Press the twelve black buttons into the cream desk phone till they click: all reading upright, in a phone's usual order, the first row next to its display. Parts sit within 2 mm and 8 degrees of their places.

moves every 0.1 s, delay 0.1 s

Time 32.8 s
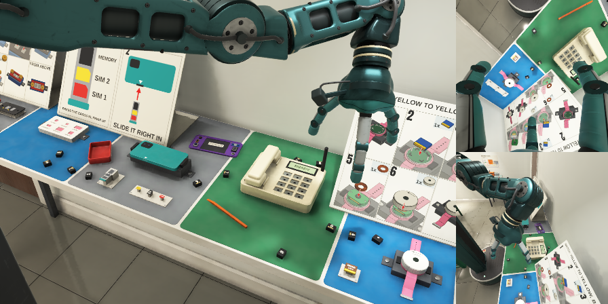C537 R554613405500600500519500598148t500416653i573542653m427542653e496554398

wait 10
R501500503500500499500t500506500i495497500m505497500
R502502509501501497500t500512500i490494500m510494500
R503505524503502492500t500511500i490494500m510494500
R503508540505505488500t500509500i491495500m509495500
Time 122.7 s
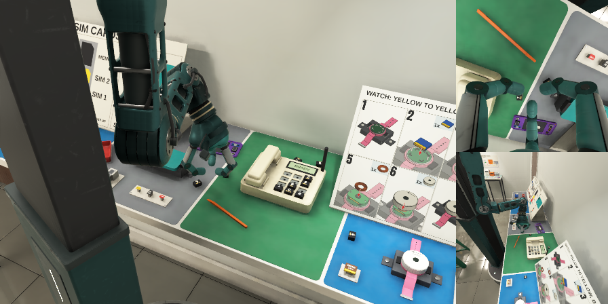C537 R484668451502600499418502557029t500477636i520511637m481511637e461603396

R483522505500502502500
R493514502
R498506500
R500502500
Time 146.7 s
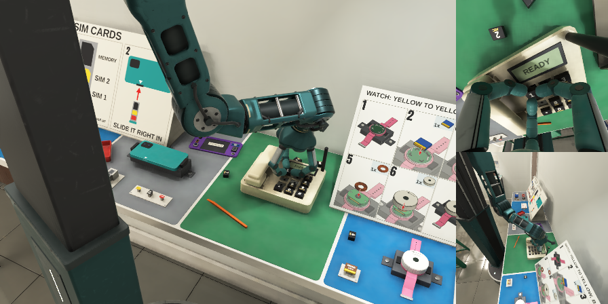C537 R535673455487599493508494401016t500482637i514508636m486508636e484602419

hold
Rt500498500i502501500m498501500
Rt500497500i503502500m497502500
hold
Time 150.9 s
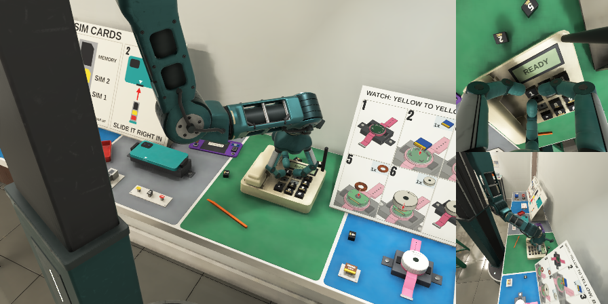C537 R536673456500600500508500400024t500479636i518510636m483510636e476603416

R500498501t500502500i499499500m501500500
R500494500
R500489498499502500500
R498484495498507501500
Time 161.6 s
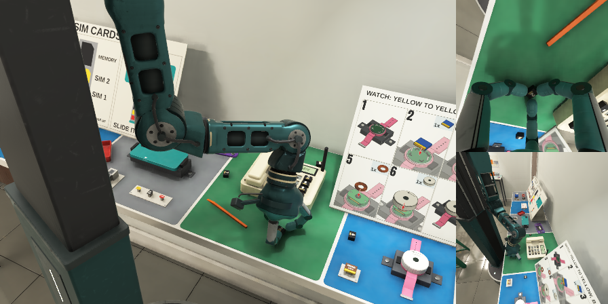C537 R527681414510599512541485590021t500482636i516509637m482510637e466604412

Ri501501499
Rm501500499
hold
R501498500
R501495500500499500500
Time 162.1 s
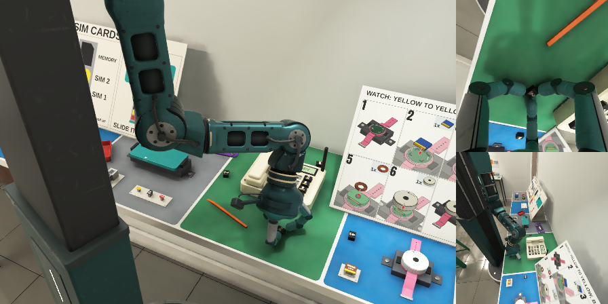C537 R527681414510599512541485590024t500480636i518510636m482510636e466604412

R501491501498496501500
R500489501496492502500t500497500i502501500m498501500
R501491502494487503500t500495500i504502500m496502500
R502495502493483504500t500496500
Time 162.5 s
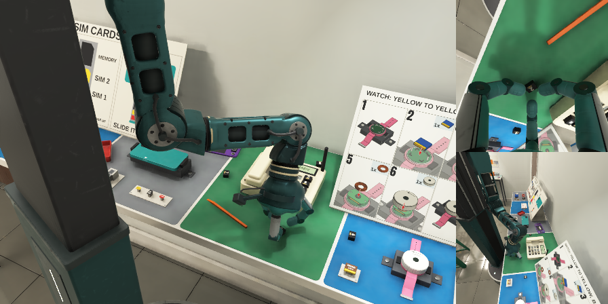C537 R527677414507599509534489593026t500478636i518511636m481511636e466604412

R502498502493482504500
R502500502494484504500
R501500501496489503500
R501500500498494501500
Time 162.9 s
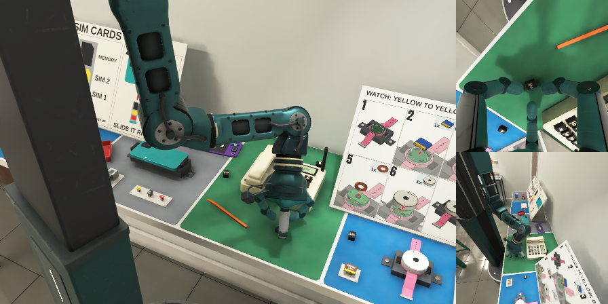C537 R528677415500600501511499599033t500475636i521512636m479512636e468604413

hold
hold
hold
R499501500500501500500
R499503500500503500500
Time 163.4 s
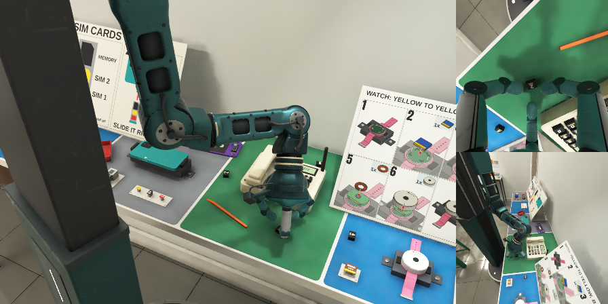C537 R528677414500600500508500600033t500475636i521512636m478512636e468604413

R498505500501505500500
R499505499501506500500
R498505499500506500500
R499505499500504500500
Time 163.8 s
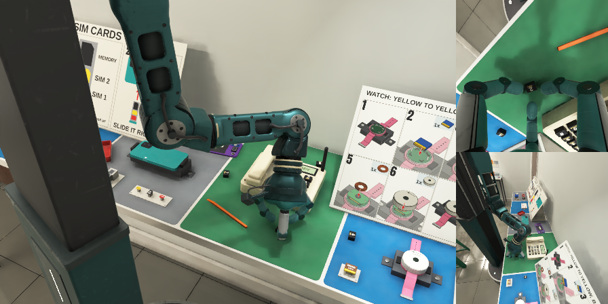C537 R527678414500600500514500599033t500475636i521512636m478512636e469604413

R499506499500502500500
R500505500
R500504500
hold
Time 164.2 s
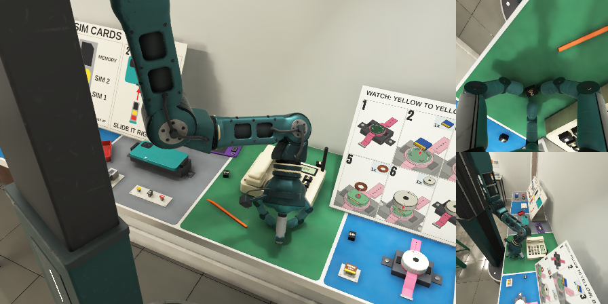C537 R527681414500600500518500598033t500475636i521512636m478512636e469604413

R500501500
hold
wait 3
R499499499
hold
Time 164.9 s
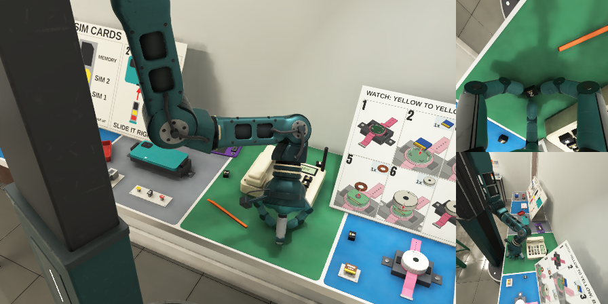C537 R527681414500600500518500598033t500475636i521512636m478512636e470604413

R499499499
hold
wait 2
Rt500506500i496498500m504498500
hold
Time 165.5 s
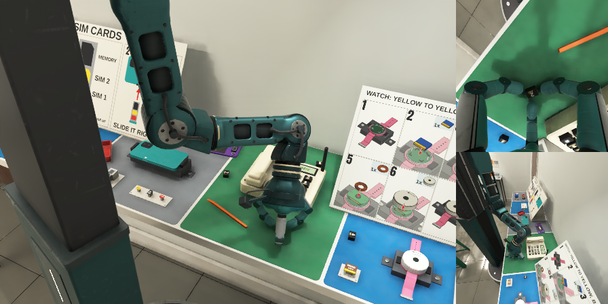C537 R527681414500600500518500598033t500475636i521512636m478512636e469604413

Ri496498500m504498500
Rt500504500i496498500m504498500
Ri496498500m504498500
Rt500503500i496498500m504498500
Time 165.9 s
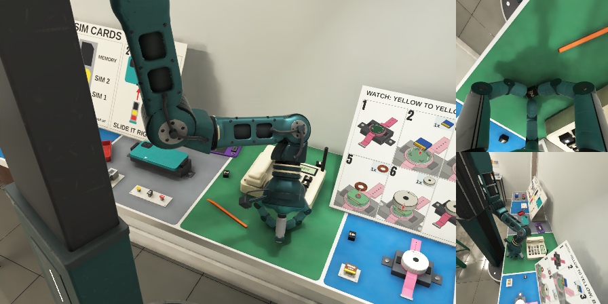C537 R527681414500600500518500598021t500482637i517510636m483510636e469604413

Rt500504500i496498500m504498500
Rt500501500i496498500m502499500
Rt500499499i496498500m500500499
Rt500501499i499500500m502499499
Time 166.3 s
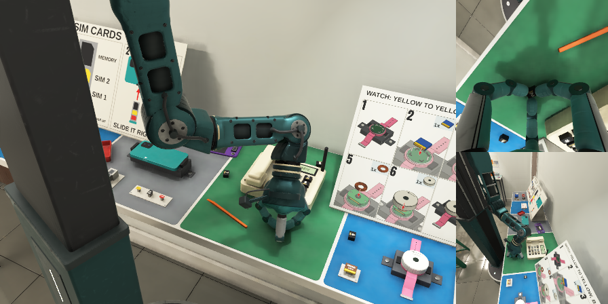C537 R527681414500600500518500598016t500484637i513507637m485509637e469604413

Rt500504498i497498498m504497497
Rt500506497i495497496m507496496
Rt500507496i493496494m509495494
hold
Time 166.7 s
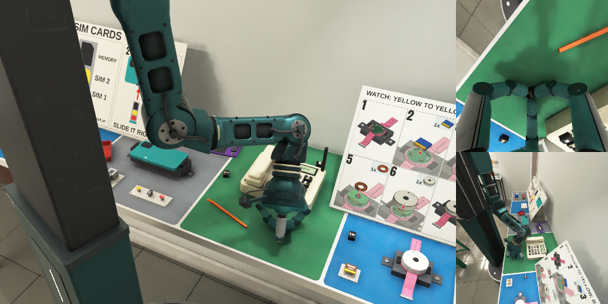C537 R527681414500600500518500598015t500484637i511507636m485509637e469604413

Ri494497496
hold
hold
R500497500
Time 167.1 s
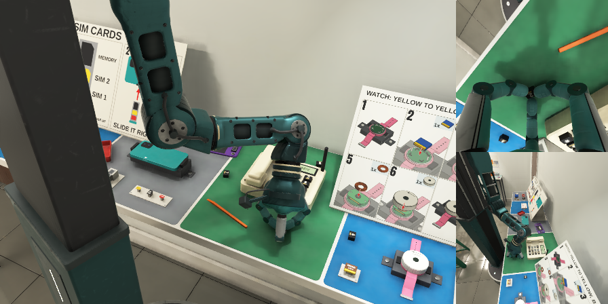C537 R527681414500600500518500598014t500484637i511506636m485509637e469604413

R500492501
R502482506500499500500
R504475514500498500500
R510472527500495500500
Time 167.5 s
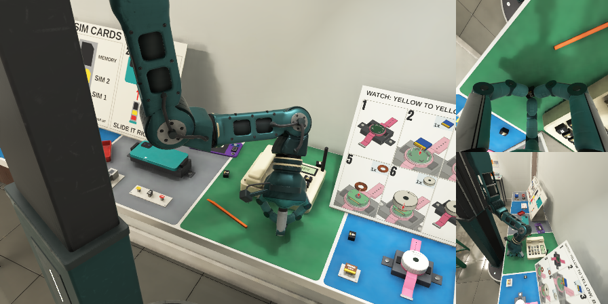C537 R527676415500600500517500599014t500484637i511506636m485509637e469604413

R515475539500493500500
R518484550500491501500
R519494557500490501500
R519498557500490500500
